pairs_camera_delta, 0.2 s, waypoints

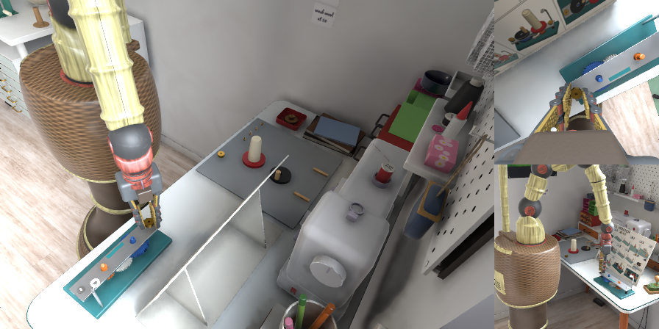R -258 145 833, -9 71 70, -87 29 -40, 22. Base. Camera 1542, 8 -70 -71

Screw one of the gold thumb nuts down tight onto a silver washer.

position x=+1 y=+1 z=+0 rotation rx=-2.4 ry=+19.6 rz=+19.1 grip=-5 | base forward=+0 left=+0 turn_left=+0.0
